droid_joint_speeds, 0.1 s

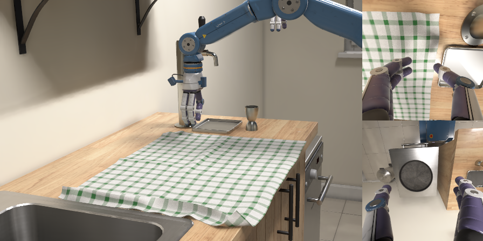R joints 164 1 83 -1 -80 -90, 534 -234 1226, 0 0 -100, 0 100 0, 126, tips 0 -75 146, 12 74 147, -12 74 147. L joints 121 6 56 -4 -63 87, 684 279 973, 0 1 -100, 0 -100 -1, 44, tips 0 31 146, 12 -30 147, -12 -30 147. Torso joints 729. Camera 76 1709 1340, 40 -88 -23, -91 -41 -4

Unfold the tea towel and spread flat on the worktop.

[-0.01, 0.01, -0.01, -0.01, 0.00, 0.00, 0.00, 0.000, 0.000, 0.000, 0.000, 0.000, 0.000, 0.000, 0.000, 0.000, -0.01, -0.01, -0.02, 0.00, -0.01, 0.00, 0.65, 0.000, 0.000, 0.000, 0.000, 0.000, 0.000, 0.000, 0.000, 0.000, 0.000]
